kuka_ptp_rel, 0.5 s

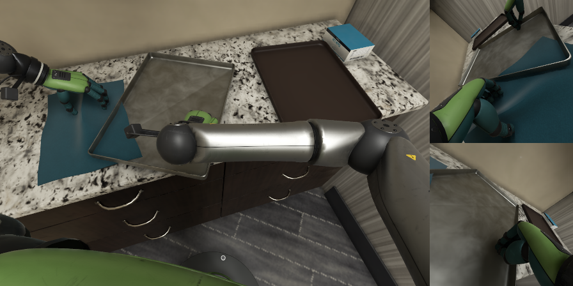R joints 71 -4 -95 104 26 -100 99, 421 161 22, 14 1 -99, 99 7 14, 0, tips 14 47 122, 21 51 126, 4 49 125, -12 51 122, -28 53 109. L joints 29 88 -46 86 127 -57 -75, 440 511 15, 2 -1 -100, -56 83 -2, 70, tips 15 -2 124, 21 -86 125, 4 -87 125, -12 -80 122, -27 -85 109. Camera 116 19 518, 52 15 -84, 28 -96 0

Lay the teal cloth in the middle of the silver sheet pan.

L: PTP_REL {A1 0.21, A2 -0.02, A3 0.18, A4 0.31, A5 -0.35, A6 -0.11, A7 0.59}
L: GRIP(50.2)
L: SET_thumb({thumb_x -0.1, thumb_y -7.2, thumb_z -0.2})
L: SET_index({index_x 0.0, index_y 6.9, index_z -0.1})
L: SET_middle({middle_x 0.0, middle_y 6.4, middle_z 0.0})
L: SET_ring({ring_x 0.0, ring_y 8.0, ring_z 0.1})
L: SET_little({little_x 0.0, little_y 7.3, little_z 0.2})
